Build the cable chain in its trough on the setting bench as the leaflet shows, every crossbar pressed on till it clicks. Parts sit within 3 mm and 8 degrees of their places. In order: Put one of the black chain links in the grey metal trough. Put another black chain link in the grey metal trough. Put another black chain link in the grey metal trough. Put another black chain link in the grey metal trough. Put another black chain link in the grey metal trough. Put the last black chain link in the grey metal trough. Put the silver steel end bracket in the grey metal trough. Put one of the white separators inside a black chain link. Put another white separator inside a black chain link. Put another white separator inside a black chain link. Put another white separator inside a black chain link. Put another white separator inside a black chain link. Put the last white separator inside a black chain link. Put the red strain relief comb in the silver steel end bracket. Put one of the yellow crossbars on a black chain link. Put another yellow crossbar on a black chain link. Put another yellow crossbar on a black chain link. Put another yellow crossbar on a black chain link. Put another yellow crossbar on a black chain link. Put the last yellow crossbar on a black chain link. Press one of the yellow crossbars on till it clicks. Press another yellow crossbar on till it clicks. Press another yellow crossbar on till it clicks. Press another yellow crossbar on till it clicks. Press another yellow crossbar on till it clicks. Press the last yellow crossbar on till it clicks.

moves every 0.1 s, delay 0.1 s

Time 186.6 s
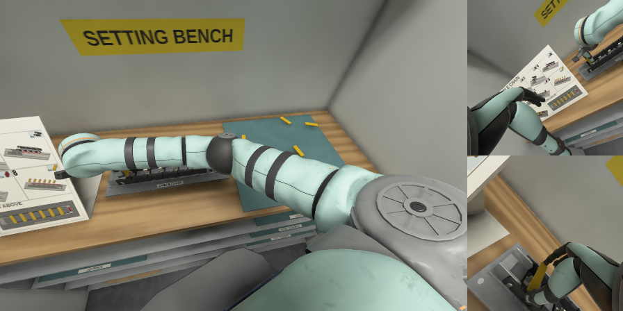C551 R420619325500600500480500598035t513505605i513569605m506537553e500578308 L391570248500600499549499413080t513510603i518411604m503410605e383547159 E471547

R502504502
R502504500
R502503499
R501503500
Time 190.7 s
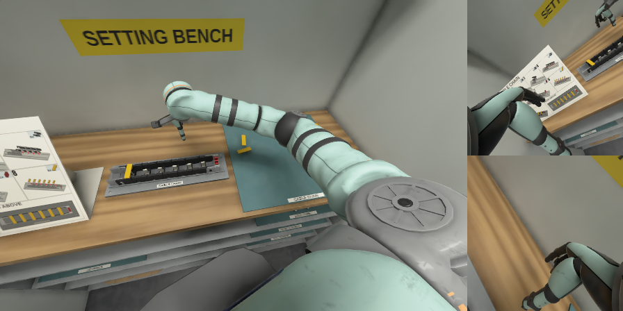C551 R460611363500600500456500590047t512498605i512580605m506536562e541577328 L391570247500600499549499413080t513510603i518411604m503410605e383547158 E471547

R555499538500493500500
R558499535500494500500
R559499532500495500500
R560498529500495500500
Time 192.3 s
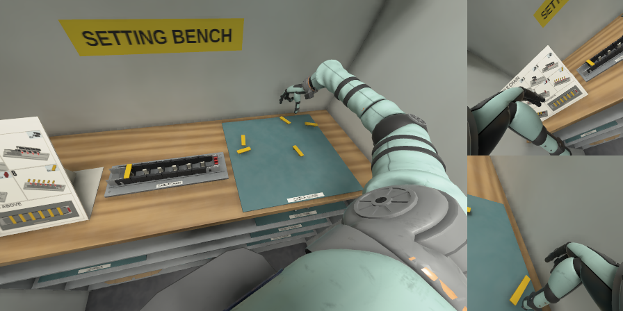C551 R565615404499600500437500578047t512498605i512580605m506536562e595568316 L391570248500600499549499413080t513510603i518411604m503410605e382547159 E471547

R501514499
hold
hold
hold
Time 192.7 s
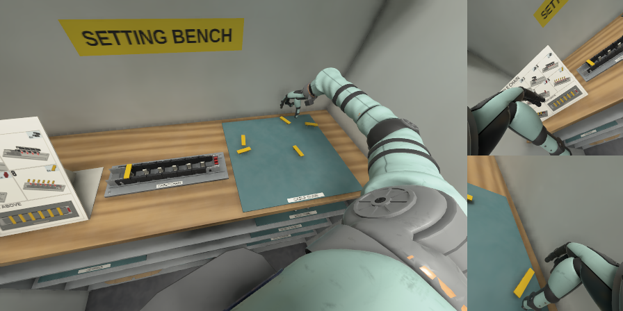C551 R566619404500600500437500577047t512498605i512580605m506536562e595570316 L391570248500600499549499413080t513510603i518411604m503410605e382547158 E471547

hold
hold
hold
R499498499
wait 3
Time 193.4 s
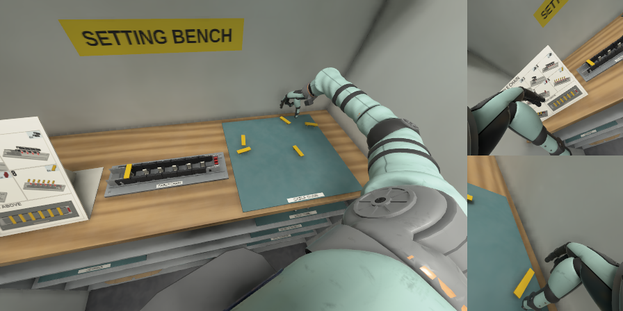C551 R565619404500600500437500577047t512498605i512580605m506536562e594570316 L391570248500600499549499413080t513510603i518411604m503410605e382547158 E471547

R500508499
R500518499
R500521499
R500519499500501500500
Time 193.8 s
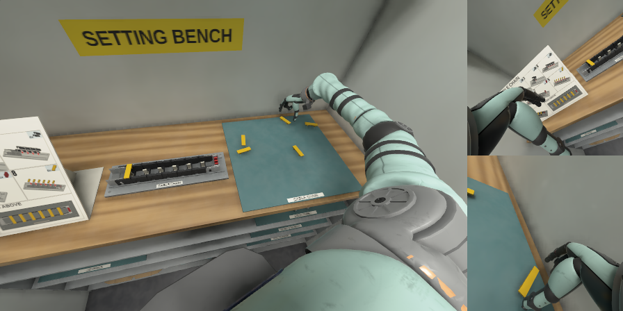C551 R566626404500600500437500577047t512498605i512580605m506536562e593574316 L391570248500600499549499413080t513510603i518411604m503410605e382547159 E471547

R500513499
R500507499500500500500
R499503498
hold
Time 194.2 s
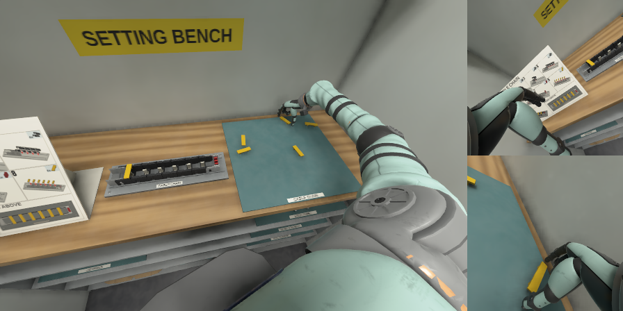C551 R565631404500600500437500578047t512498605i512580605m506536562e591576316 L391570248500600499549499413080t513510603i518411604m503410605e382547158 E471547

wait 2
Rt500505500i500494500
Rt500510500i500489500
Rt500511500i500488500
Rt500510500i500495500
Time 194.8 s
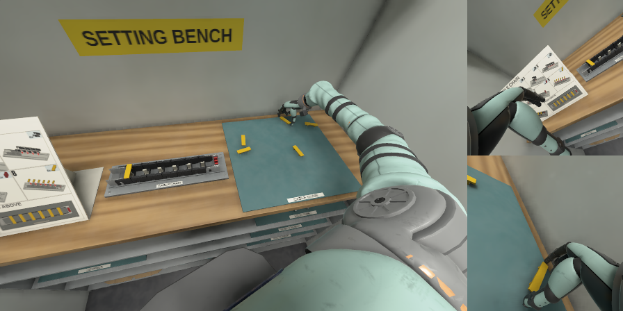C551 R565631404500600500437500578040t512502605i513574605m506536562e591576316 L391570248500600499549499413080t513510603i518411604m503410605e382547158 E471547

Rt501500500
Rt501505500i501492500m500500499
Rt501511500i502485499m500500497
Rt500515499i501485498
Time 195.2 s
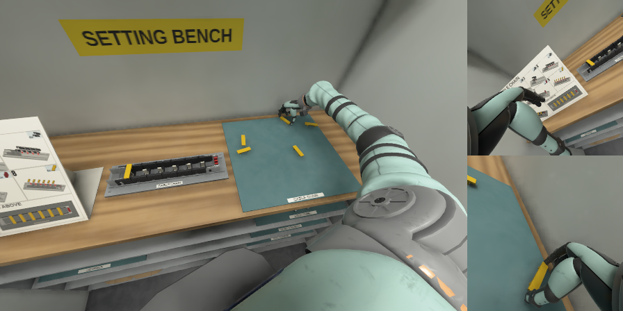C551 R565631404500600500437500578036t513505605i512571605m506536562e591576316 L391570248500600499549499413080t513510603i518411604m503410605e382547158 E471547

R501491499t500516499i501485498m500500497
R501479499t500517499m500500497
R499464499
R499449498m500500497
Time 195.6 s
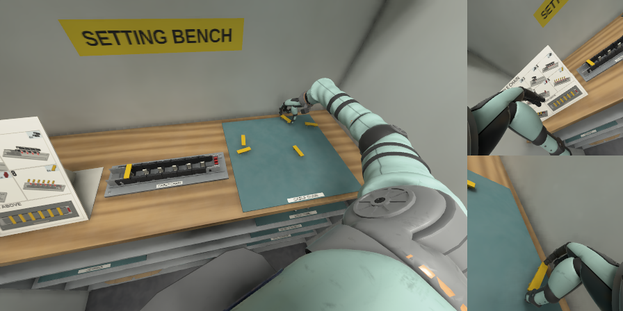C551 R565627404500600500437500578035t513505605i513569605m506536558e593574316 L391570248500600499549499413080t513510603i518411604m503410605e382547158 E471547

R489451488500501500500
R472467472
R459483459500501500500t501516499m500500498e522478485
R453494453499502501500
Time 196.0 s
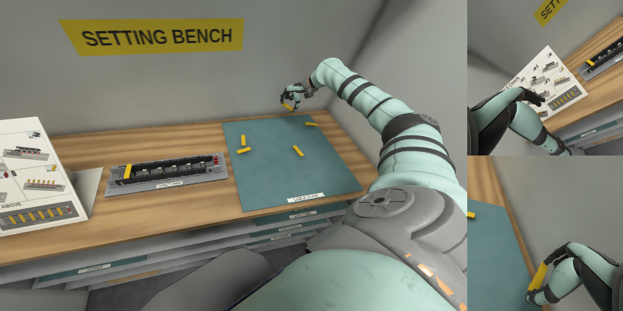C551 R557608396501600501438500579035t512505605i513569605m506536555e603561311 L391570248500600499549499413080t513510603i518411604m503410605e382547158 E471547

R451499451499502501500
R451499451499502501500m500501499
R450499452499503501500
R449500453499503501500
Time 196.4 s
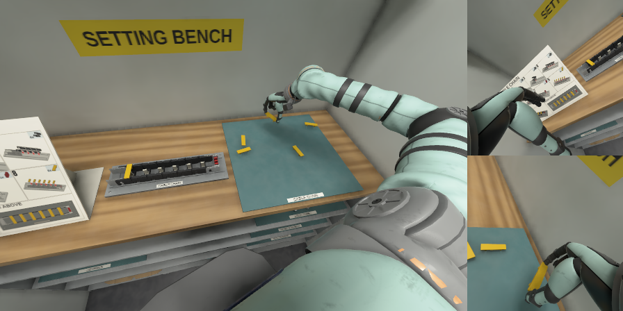C551 R536607375501600501441500581035t512505605i513569605m506537553e605557310 L391570248500600499549499413080t513510603i518411604m503410605e382547159 E471547

R448499455499503501500
R447499458499504501500
R444499461500505501500
R442498464500506501500
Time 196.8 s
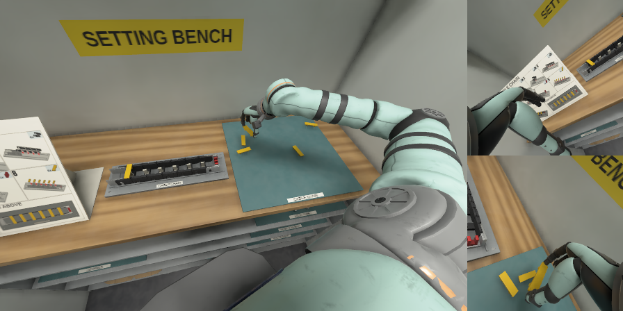C551 R512608356501600500447500585035t512505605i513569605m506537553e594566318 L391570248500600499549499413080t513510603i518411604m503410605e382547159 E471547

R441498467499507501500
R439498470499507500500
R438498474500507500500
R437498478500508500500
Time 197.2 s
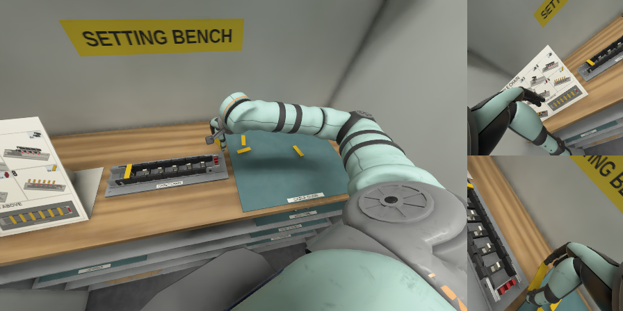C551 R485607342500600500456500590035t512505605i513569605m506537553e565575328 L391570248500600499549499413080t513510603i518411604m503410605e382547159 E471547

R436498480500509501500e423508504
R436499480500509501500e425505496
R437499481500508501500e427499489
R437498482501508501500e429495482
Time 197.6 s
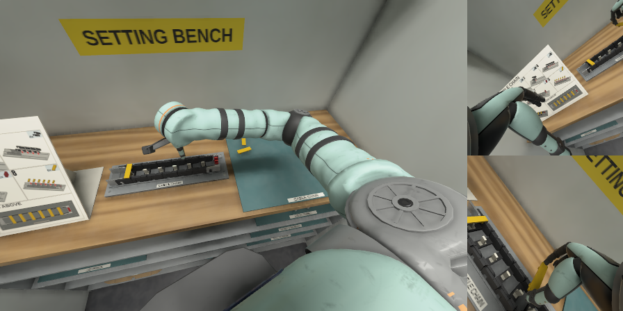C551 R456607334500600499468501595035t512505605i513569605m506537553e532576327 L391570248500600499549499413080t513510603i518411604m503410605e382547159 E471547

R444505484501508501500
R457516487500507501500t502516499
R474523492500505501500
R491525498
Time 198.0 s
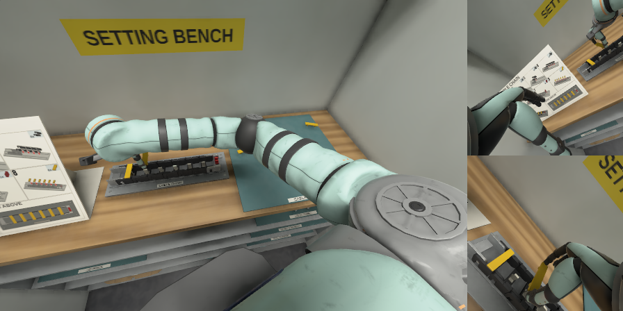C551 R433612327501600500479500598035t513505605i513569605m506537553e511576318 L391570248500600499549499413080t513510603i518411604m503410605e383547159 E471547

R501519501
R503508501
hold
hold
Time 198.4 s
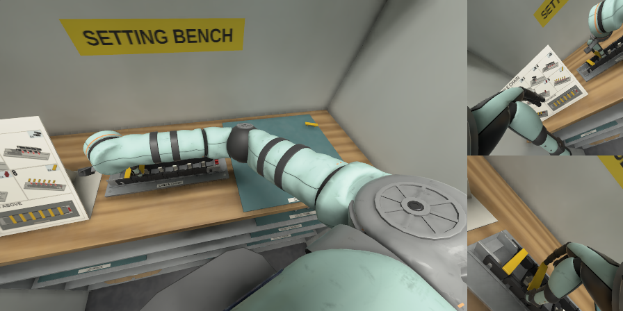C551 R431619327500600500480500598035t513505605i513569605m506537553e510578316 L391570248500600499549499413080t513510603i518411604m503410605e382547159 E471547

hold
hold
hold
R503499501
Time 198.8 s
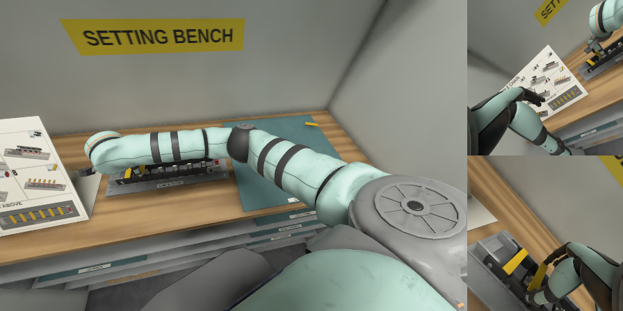C551 R432619327500600500480500598035t513505605i513569605m506537553e511578317 L391570248500600499549499413080t513510603i518411604m503410605e383547159 E471547

hold
hold
hold
R502499500
R501502500
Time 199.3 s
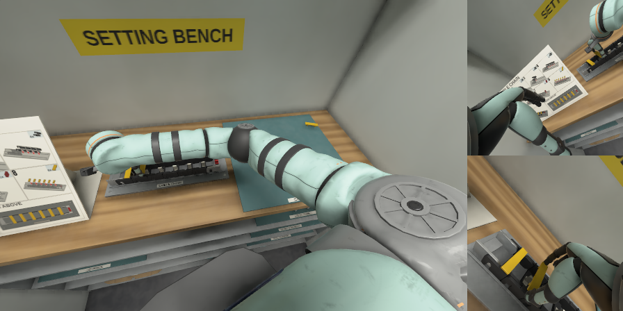C551 R432619327500600500480500598035t513505605i513569605m506537553e511578317 L391570248500600499549499413080t513510603i518411604m503410605e383547159 E471547

R501504500
R502503500
R502503500
R501503500
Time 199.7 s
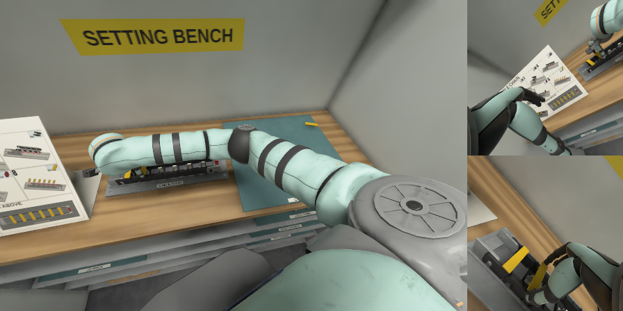C551 R432621328500600500480500598035t513505605i513569605m506537553e511579316 L391570248500600499549499413080t513510603i518411604m503410605e383547159 E471547

R501503500
R501503499
R501502499
hold
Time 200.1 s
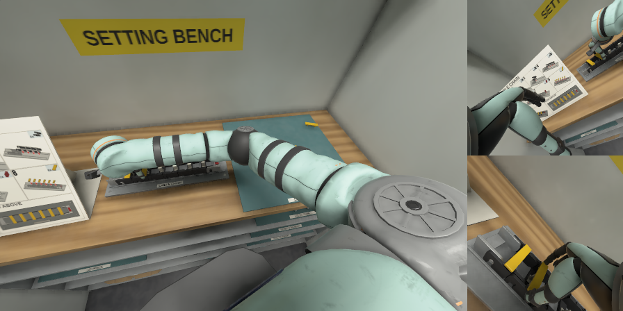C551 R432623328500600500480500598035t513506605i513570605m506537553e511580316 L391570248500600499549499413080t513510603i518411604m503410605e383547159 E471547

R502500500
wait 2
Rt500509500i501491500
Rt500501500i500499500
Rt500499500i500501500
Rt500499500i500501500
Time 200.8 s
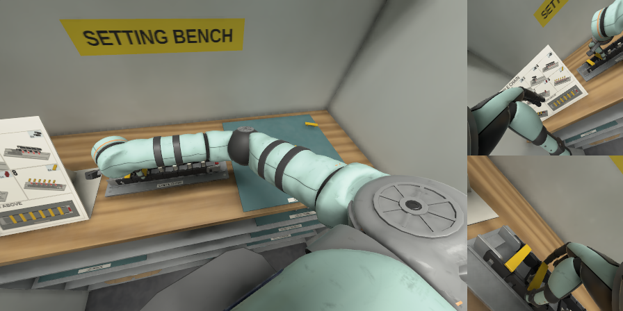C551 R432623328500600500480500598037t513504605i513571605m506537553e511580316 L391570248500600499549499413080t513510603i518411604m503410605e383547159 E471547

Rt500498500i500502500
Rt500498500i500503500
Rt500493500i500509500m500499503
Rt500495500m500499506
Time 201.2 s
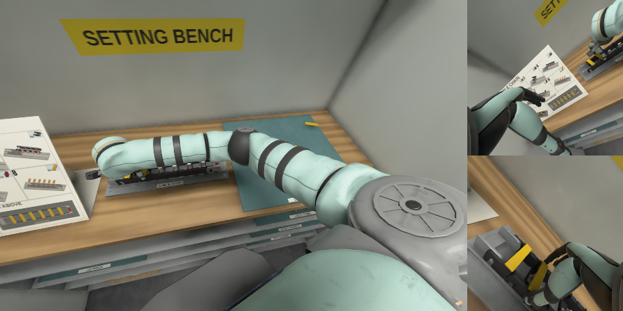C551 R432624328500600500480500598043t513501605i513575605m506537554e511580316 L391570248500600499549499413080t513510603i518411604m503410605e383547159 E471547

Rt500498500i500505500m500499506
Rm500500505
Rm500500504
hold
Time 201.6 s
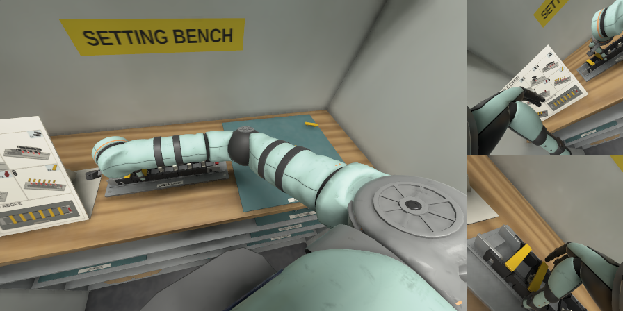C551 R432624328500600500480500598047t513499605i513580605m506536561e511580316 L391570248500600499549499413080t513510603i518411604m503410605e383547159 E471547

R501498499
hold
R501492499
R502480500
R509472501501501500500
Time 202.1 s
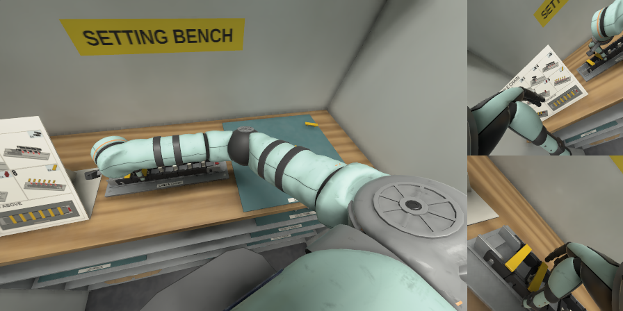C551 R432621328500600500480500598047t513499605i513580605m506536562e511579317 L391570248500600499549499413080t513510603i518411604m503410605e383547159 E471547

R523471503501502500500e516491513
R540477507500503501500e530495519
R555488510499504501500
R564496511499506500500
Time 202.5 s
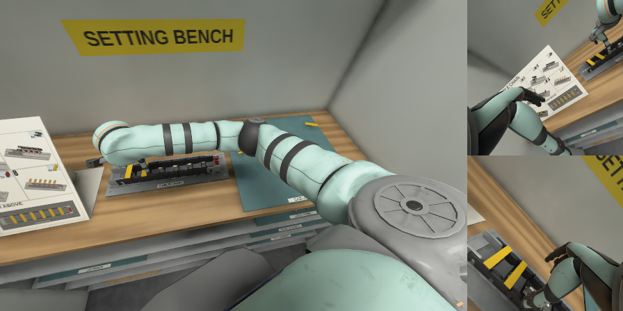C551 R444611330498600501483499599047t513499605i513580605m506536562e525578324 L391571248500600499549499413080t513510603i518411604m503410605e383547159 E471547

R566499511500507500500
R566499511500508500500
R566499511499509499500
R566500512499511500500
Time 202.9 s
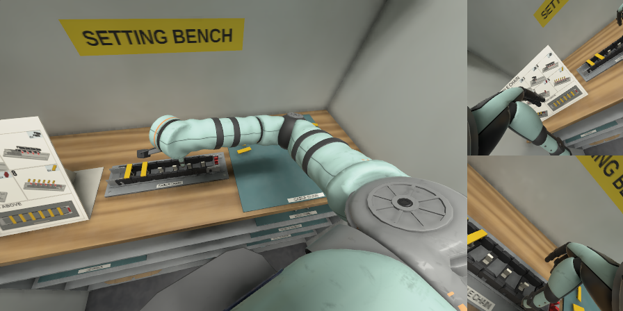C551 R469610334497600501492498600047t513499605i513580605m506536562e544578328 L391570248500600499549499413080t513510603i518411604m503410605e382547158 E471547

R566500513499512500500e560492496
R566500515499514501500
R565500518500516501500
R564499520500517501500
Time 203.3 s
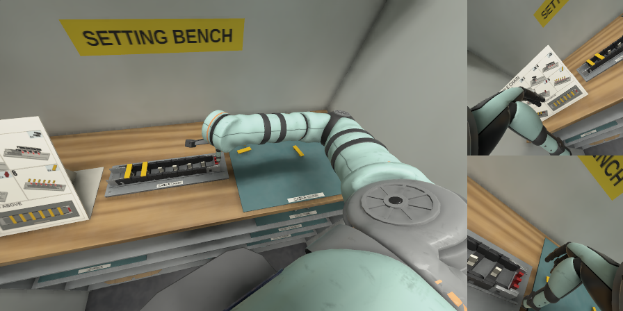C551 R501610341494600501513499599047t513499605i513580605m506536562e577572325 L391570248500600499549499413080t513510603i518411604m503410605e382547159 E471547

R563499523500519501500
R562499525501521502500
R560499527501523502500e536479479
R559499529501525502500
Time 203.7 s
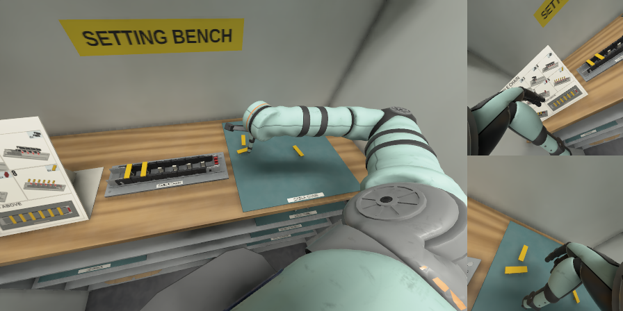C551 R525611350492600503538500593047t513499605i513580605m506536562e594564318 L391570248500600499549499413080t513510603i518411604m503410605e382547159 E471547

R558499531502526502500
R556499533503527502500
R554498535504529502500
R554498536504530502500
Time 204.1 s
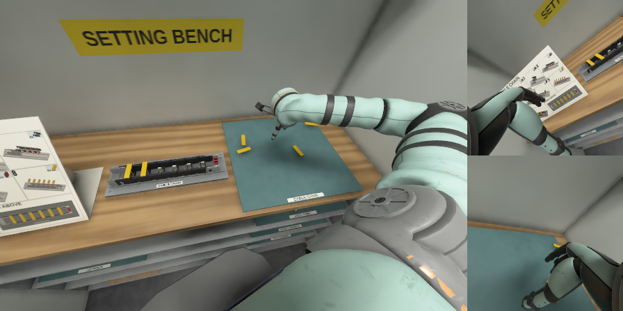C551 R550611364490599509571500571047t513499605i513580605m506536562e604555311 L391570248500600499549499413080t513510603i518411604m503410605e382547159 E471547

R554499536504531502500
R553499536504531501500
R552499536504530500500
R550502534504529500500
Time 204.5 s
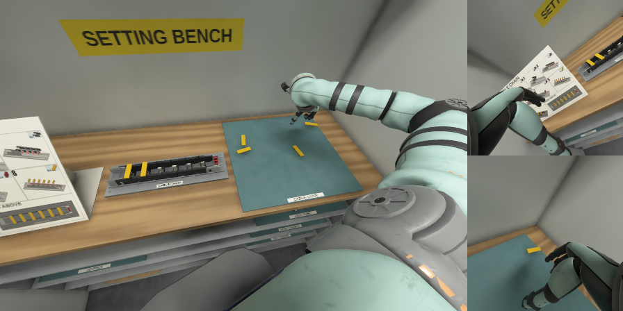C551 R577610383494598519597501526047t513499605i513580605m506536562e602556312 L391570248500600499549499413080t513510603i518411604m503410605e382547159 E471547

R545507531505526499500
R532514523504521499500
R514521510503515499500
R503519501502509498500
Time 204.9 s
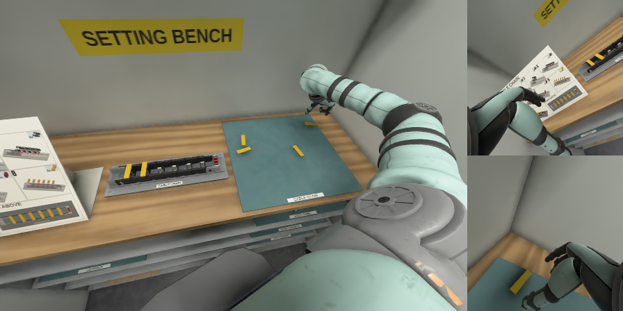C551 R594615395501597524599501489047t513499605i513580605m506536562e594563318 L391570248500600499549499413080t513510603i518411604m503410605e382547158 E471547

R499510498
hold
hold
hold
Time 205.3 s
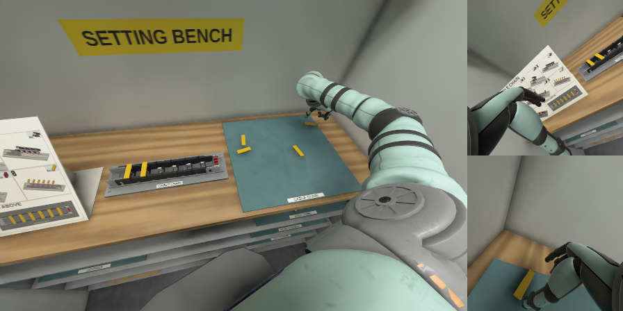C551 R595619395504597525599500484047t513499605i513580605m506536562e593565318 L391570248500600499549499413080t513510603i518411604m503410605e382547158 E471547

hold
hold
R499498499
R498498499
hold
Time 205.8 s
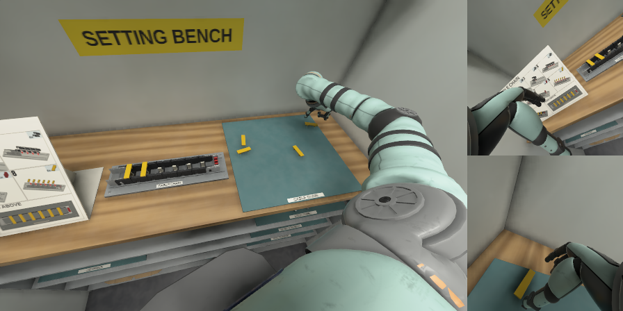C551 R594620395504597525599500484047t513499605i513580605m506536562e593565318 L391570248500600499549499413080t513510603i518411604m503410605e382547158 E471547

hold
R501508501
R501517503
R501519504
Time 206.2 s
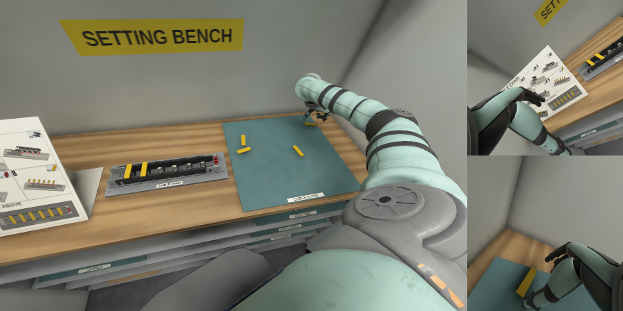C551 R594624396504597525599500484047t513499605i513580605m506536562e591568319 L391570248500600499549499413080t513510603i518411604m503410605e382547159 E471547

R501518504
R501513503
R501507502
hold
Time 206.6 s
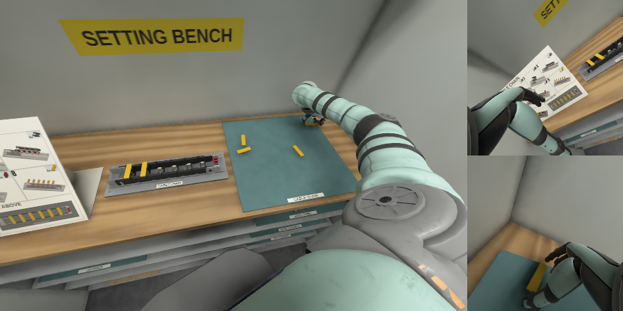C551 R595630398504597525599500484047t513499605i513580605m506536562e587571320 L391570248500600499549499413080t513510603i518411604m503410605e382547158 E471547

hold
hold
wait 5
Rt500505500i500494500
Rt500510500i500489500
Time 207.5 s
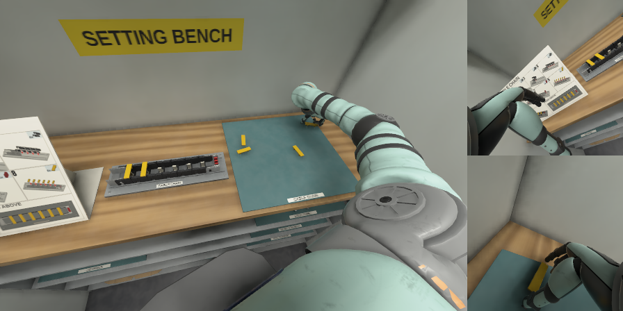C551 R595630398504597525599500484047t513499605i513580605m506536562e587571320 L391570248500600499549499413080t513510603i518411604m503410605e382547158 E471547

Rt500511500i500488500
Rt500510500i500495500
Rt500501500
Rt500506500i501492500m500500499
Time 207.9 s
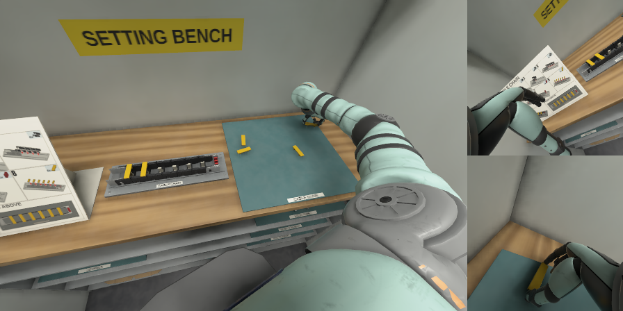C551 R595630398504597525599500484035t513506605i512573605m506536562e587571320 L391570248500600499549499413080t513510603i518411604m503410605e382547158 E471547

Rt500511499i501485499m500500497
Rt500514499i501485499
R500492498t501515499i501484498m500500497
R500480498t501516499i501484498m500500497
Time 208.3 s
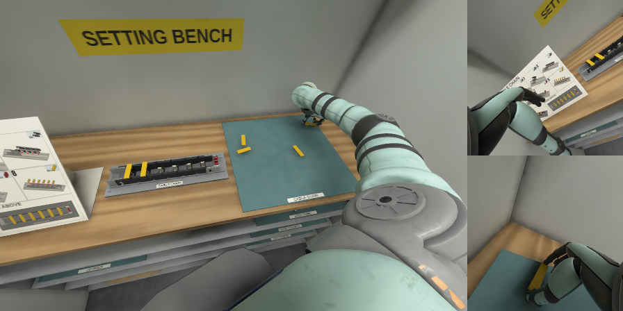C551 R595629398505597525599499484034t513506605i513570605m506536559e588571320 L391570248500600499549499413080t513510603i518411604m503410605e382547158 E471547

R500466499501496501500
R499452498500489501500m500500497
R488452493500481500500
R468466483500474500500
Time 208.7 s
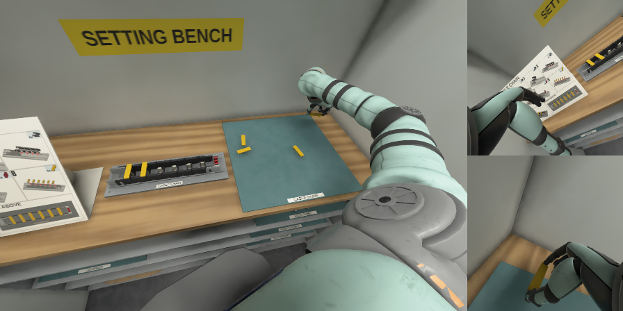C551 R592612397500596527600500501034t513506605i512570605m506536556e597561316 L391570248500600499549499413080t513510603i518411604m503410605e382547158 E471547

R452481476500470500500m500500498
R444492473499468500500
R441497473499467500500
R441499473499467501500m500501499
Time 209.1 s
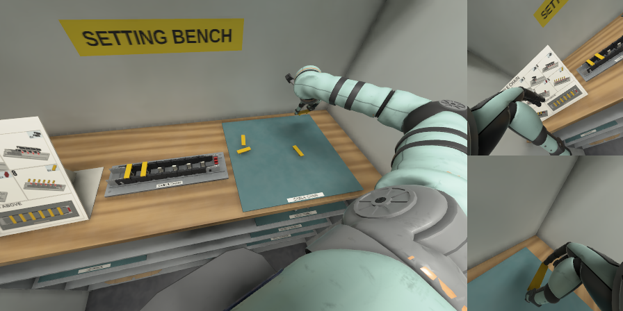C551 R572607388490596525591499541034t513506605i512570605m506536554e603556312 L391570248500600499549499413080t513510603i518411604m503410605e382547159 E471547

R441500472499467501500
R441499472499468501500
R441499472499470501500
R440499473499472501500
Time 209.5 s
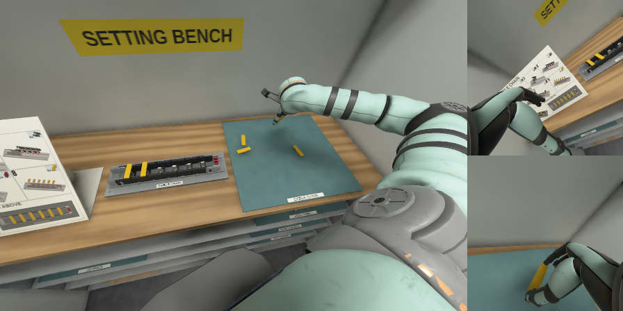C551 R545607376481597517561499579035t513506605i512570605m506537553e604556311 L391570248500600499549499413080t513510603i518411604m503410605e382547159 E471547

R440499473500474501500
R440500472500476501500
R440499472499478501500
R440499473499480501500
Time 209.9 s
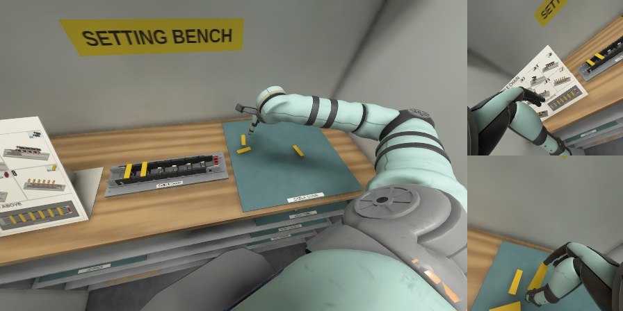C551 R519607364476597508527499596035t513506605i512570605m506537553e597564316 L391570248500600499549499413080t513510603i518411604m503410605e382547159 E471547

R440499472500482501500
R441499472500484501500
R441498472500486501500
R441498472500488501500
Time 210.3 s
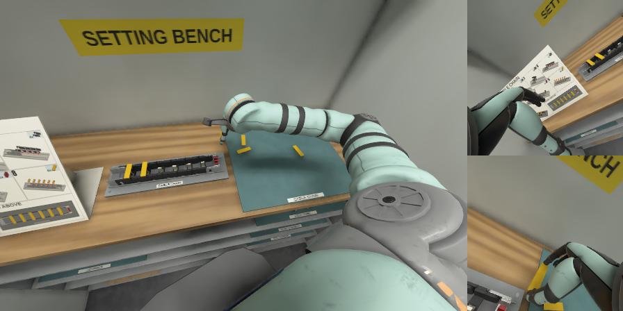C551 R489607350474597500499499600035t513506605i512570605m506537553e574575325 L391570248500600499549499413080t513510603i518411604m503410605e382547159 E471547

R442499473500490500500
R442498473500491500500
R442498472500493501500e443504502
R442498472500494501500
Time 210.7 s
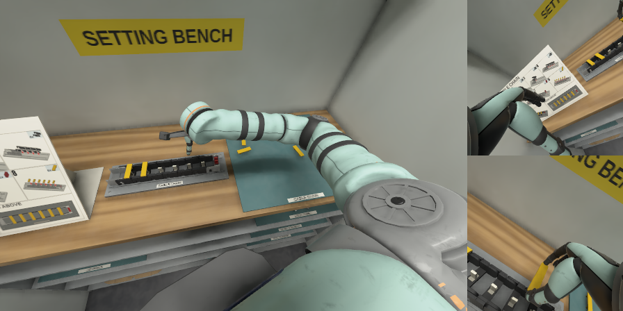C551 R465607339475597497487500599035t513506605i512570605m506537553e556579328 L391570248500600499549499413080t513510603i518411604m503410605e382547159 E471547

R449505475500495501500
R461517481500497501500
R477523489500498501500
R492524496
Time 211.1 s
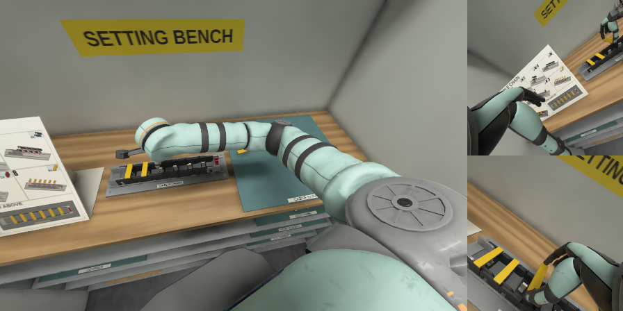C551 R444614330476597495480500598035t513506605i512570605m506537553e532583324 L391571248500600499549499413080t513510603i518411604m503410605e383547159 E471547

R501518499
R503507500
R502501500500500501500
hold
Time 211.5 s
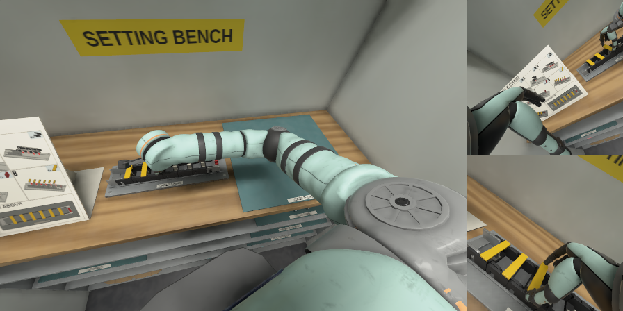C551 R443619329475597495480499598035t513506605i512570605m506537553e533586323 L391571248500600499549499413080t513510603i518411604m503410605e382547159 E471547

hold
hold
hold
R503499501
hold
